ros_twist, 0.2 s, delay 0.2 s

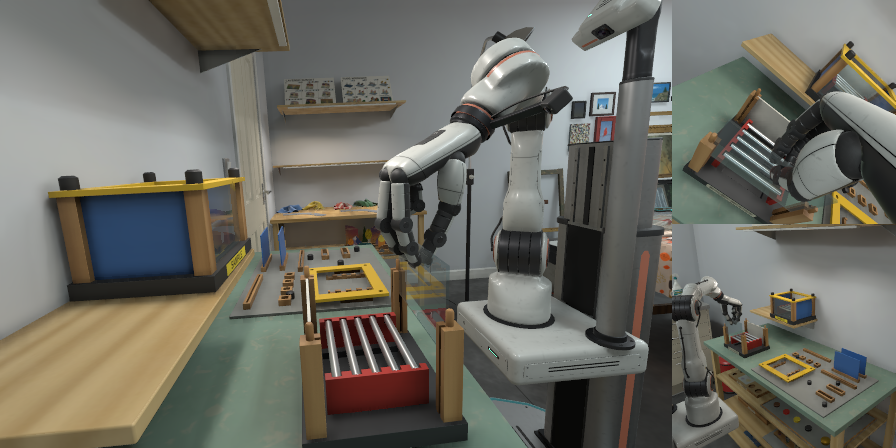R 448 347 208, 7 0 -100, 99 11 7, 0, tips 21 55 176, 33 76 178, 8 74 177, -15 61 79, -31 60 72. Base. Camera 599 813 342, -7 -98 -18, -100 8 -5

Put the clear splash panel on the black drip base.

twist: {linear: {x: 0.000, y: -0.003, z: -0.025}, angular: {x: 0.00, y: 0.00, z: 0.00}}
gripper: {position: 0.000}
thumb: {thumb_x: 0.000, thumb_y: 0.000, thumb_z: 0.000}
index: {index_x: 0.000, index_y: 0.000, index_z: 0.000}
middle: {middle_x: 0.000, middle_y: 0.000, middle_z: 0.000}
ring: {ring_x: 0.000, ring_y: 0.000, ring_z: 0.000}
little: {little_x: 0.000, little_y: 0.000, little_z: 0.000}
cmd_vel: {linear: {x: 0.000, y: 0.000}, angular: {z: 0.00}}
